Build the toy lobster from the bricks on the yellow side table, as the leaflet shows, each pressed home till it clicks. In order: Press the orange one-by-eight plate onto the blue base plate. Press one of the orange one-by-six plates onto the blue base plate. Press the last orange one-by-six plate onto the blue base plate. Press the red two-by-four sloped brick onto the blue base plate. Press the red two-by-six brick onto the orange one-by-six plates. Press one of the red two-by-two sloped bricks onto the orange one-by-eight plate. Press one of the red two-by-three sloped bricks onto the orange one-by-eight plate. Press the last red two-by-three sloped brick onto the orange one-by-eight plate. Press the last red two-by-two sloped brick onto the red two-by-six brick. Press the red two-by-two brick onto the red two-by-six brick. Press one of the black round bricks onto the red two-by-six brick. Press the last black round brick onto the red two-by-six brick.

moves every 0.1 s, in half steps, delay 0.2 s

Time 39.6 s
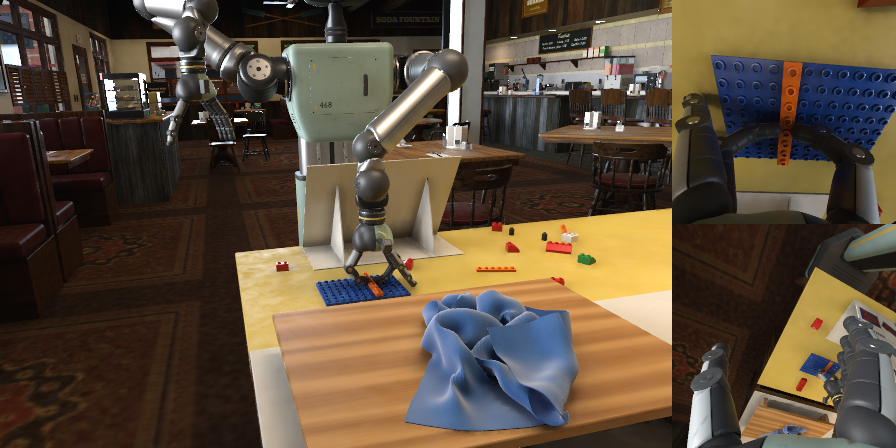C515 R418526558500600500574500567126t500425645i523574647m500574647r477574647e378438621 L519610520499600499402499478009t500517629i523409639m500490631r477406636e567492558

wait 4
L502502502
L502508502
L502512502
Lt500496498m500507497r500495496
L502510502
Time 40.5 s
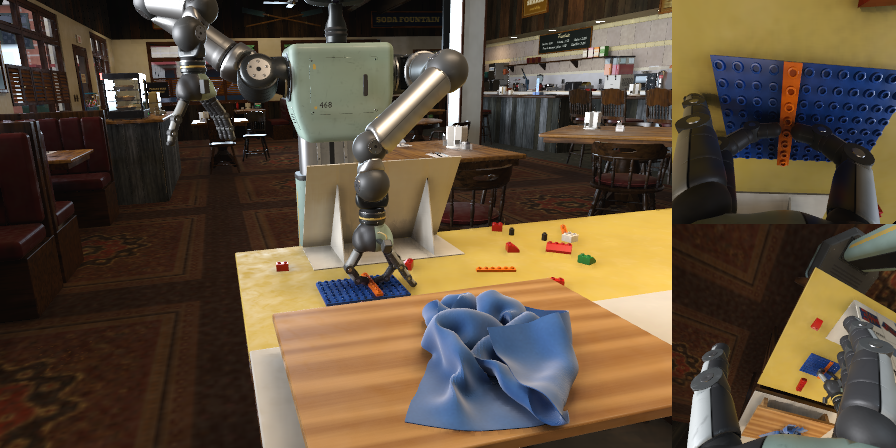C515 R418526558500600500574500567126t500425645i523574647m500574647r477574647e378438621 L519610520499600499402499478009t500517629i523409639m500489630r477406636e567493558

Lr500495496
L502510502
hold
L502510502t500497499m500505498r500498499
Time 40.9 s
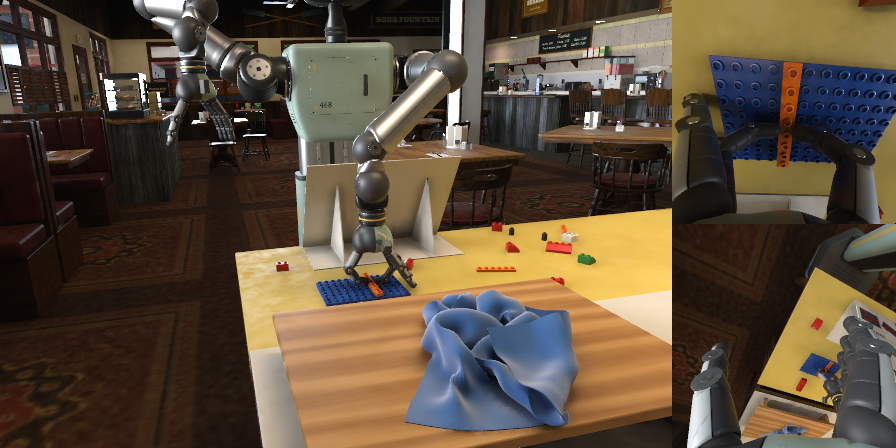C515 R418526558500600500574500567126t500425645i523574647m500574647r477574647e378438621 L519610520499600499402499478010t500517628i523409639m500489630r477402632e567493558

hold
hold
L502510502
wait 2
L504508503t500498500m500504499r500498498
L504504503t500499500i500499500m500501500r500499500
Lt500501500m500499500
L502502502r500501501
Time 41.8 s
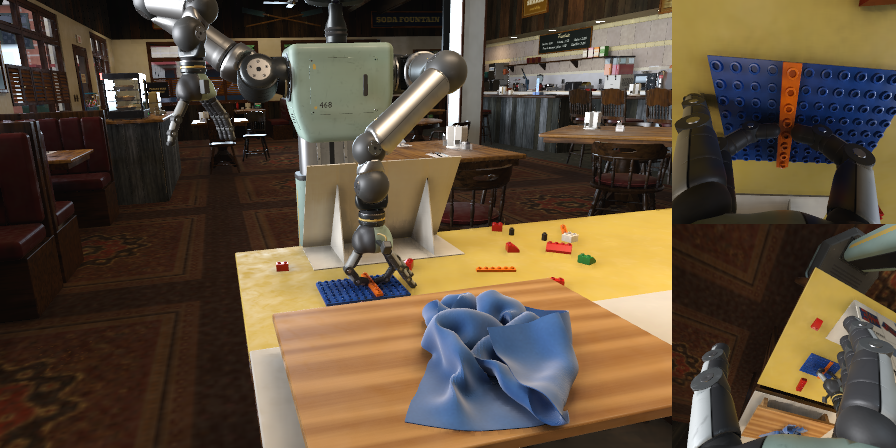C515 R418526558500600500574500567126t500425645i523574647m500574647r477574647e378438621 L519610519499600499402499478010t500517627i523409639m500488629r477399630e567493558

L502500502t500502500m500498500
L501498504t500502500i500502502
Lt500505501m500495501
L502496502t500504500
L502492502t500502500i500499500m500495501
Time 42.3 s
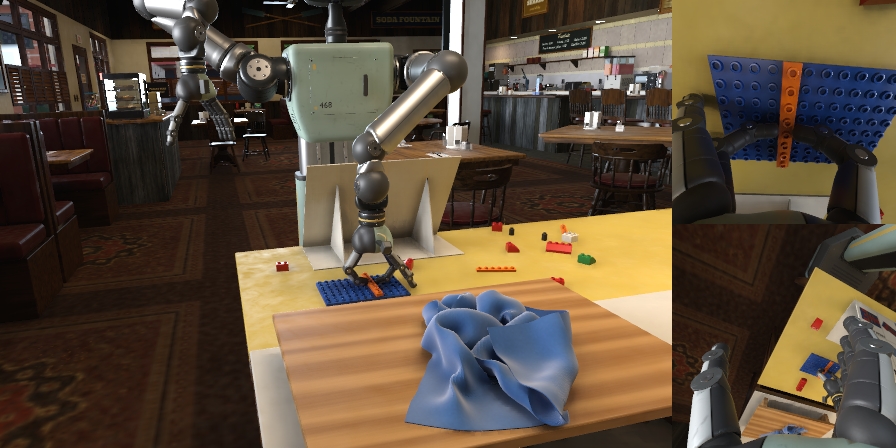C515 R418526558500600500574500567126t500425645i523574647m500574647r477574647e378438621 L519611520499600499402499478014t500519627i523410639m500486629r477400631e567493558

L500488502m500498500
L500484502t500500501i500493495m500498501r500499499
L502484502i500495496r500498499
L502488502
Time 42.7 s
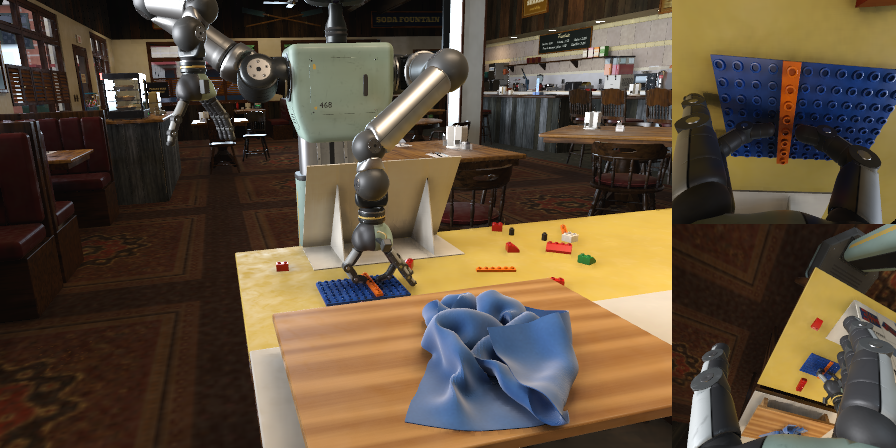C515 R418526558500600500574500567126t500425645i523574647m500574647r477574647e378438621 L519608520499600499402499478021t500521627i523409639m500482630r477400631e567492558

Lt500500501i500495496r500499499
Li500492493m500499500
Lr500498498
Lt500498500m500502500
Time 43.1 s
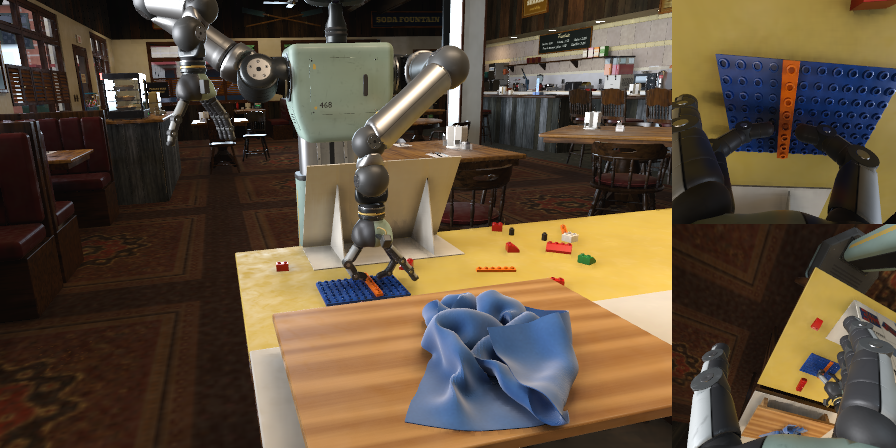C515 R418526558500600500574500567126t500425645i523574647m500574647r477574647e378438621 L519607520499600499402499478022t500521629i523402633m500482630r477400631e568491558

L500500500t500495500m500505500r500497497
Lt500495500
Lm500505500
Lt500497500m500505500
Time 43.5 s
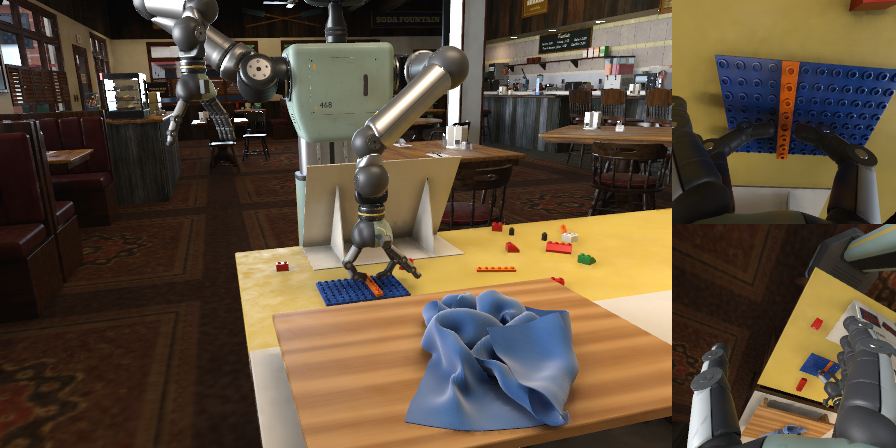C515 R418526558500600500574500567126t500425645i523574647m500574647r477574647e378438621 L519607519499600499402499478016t500518629i523398629m500485630r477400632e567491558

Lt500497500m500505500r500497497
Lt500497500m500505500
Lt500496500m500505500
Lt500496500m500505500
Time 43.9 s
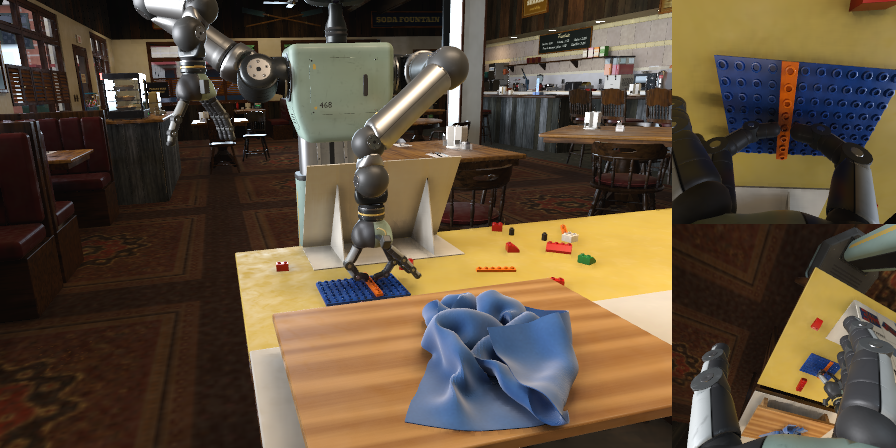C515 R418526558500600500574500567126t500425645i523574647m500574647r477574647e378438621 L519607519499600499402499478007t500515629i523398629m500490630r477401632e567491558

Lt500496500m500505500
Lt500495500
Lt500495500
L500504500t500495500
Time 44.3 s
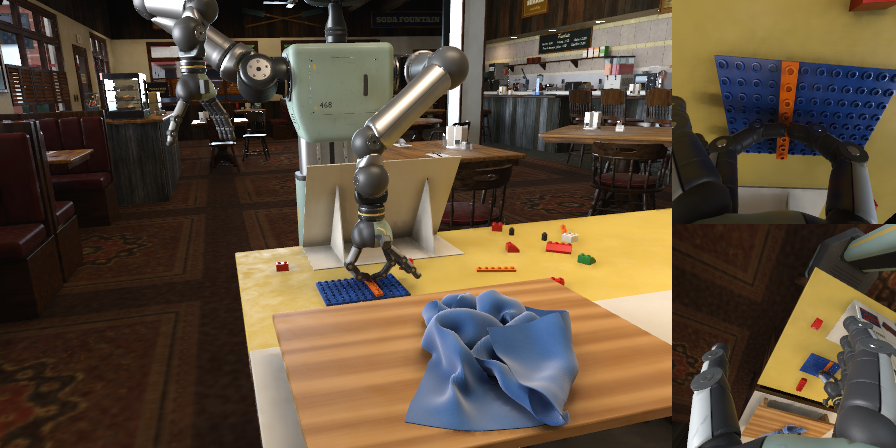C515 R418526558500600500574500567126t500425645i523574647m500574647r477574647e378438621 L519607519499600499402499478000t500511629i523398629m500495631r477401632e567491558

L500510500t500499499m500503499
L502514502t500498498i500503503m500506497r500498498
L504516503t500497497i500506505m500509495r500502501
L504516503t500496498m500509496r500505504
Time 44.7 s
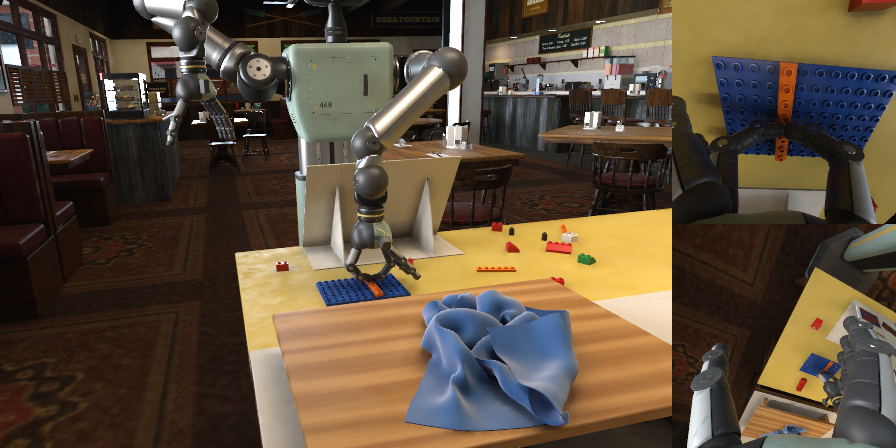C515 R418526558500600500574500567126t500425645i523574647m500574647r477574647e378438621 L519608519499600499402499478000t500509628i523398629m500495630r477401633e567492558

L504516503i500506505r500506504
L501516504i500506505r500504503
L503518505i500507505r500502502
Li500507505
